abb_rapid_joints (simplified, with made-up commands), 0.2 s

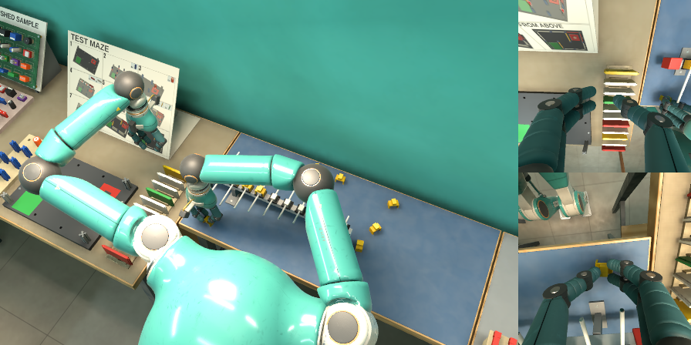R joints 140 -1 -81 78 105 -81 21, 289 250 37, -1 1 -100, 6 100 1, 8, tips 0 -14 146, 12 11 147, -12 11 147. L joints 131 121 -81 114 -70 104 -68, 368 457 168, 0 0 -100, -3 -100 0, 24, tips 0 21 146, 12 -20 147, -12 -20 147. Torso joints 337. Base. Camera -244 -263 1262, 49 30 -82, 45 -89 -5
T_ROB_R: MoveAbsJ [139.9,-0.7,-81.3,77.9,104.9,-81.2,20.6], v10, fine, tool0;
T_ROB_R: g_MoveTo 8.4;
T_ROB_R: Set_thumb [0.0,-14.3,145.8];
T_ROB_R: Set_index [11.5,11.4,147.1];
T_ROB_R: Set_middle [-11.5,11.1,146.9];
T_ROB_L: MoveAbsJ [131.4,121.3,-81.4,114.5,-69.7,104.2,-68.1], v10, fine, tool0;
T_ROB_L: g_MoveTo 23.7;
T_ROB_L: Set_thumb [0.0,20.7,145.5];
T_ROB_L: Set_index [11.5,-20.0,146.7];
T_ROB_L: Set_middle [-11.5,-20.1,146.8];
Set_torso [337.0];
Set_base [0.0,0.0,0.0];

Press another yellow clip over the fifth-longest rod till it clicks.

T_ROB_R: MoveAbsJ [141.9,0.5,-80.4,80.0,106.6,-81.5,22.0], v100, fine, tool0;
T_ROB_R: g_MoveTo 0.0;
T_ROB_R: Set_thumb [0.0,-3.3,140.8];
T_ROB_R: Set_index [11.5,3.4,143.1];
T_ROB_R: Set_middle [-11.5,3.1,142.9];
T_ROB_L: MoveAbsJ [131.5,121.4,-81.4,114.5,-69.7,104.2,-68.0], v10, fine, tool0;
T_ROB_L: g_MoveTo 23.6;
T_ROB_L: Set_thumb [0.0,21.3,145.4];
T_ROB_L: Set_index [11.5,-19.5,146.6];
Set_base [-0.1,0.1,0.0];
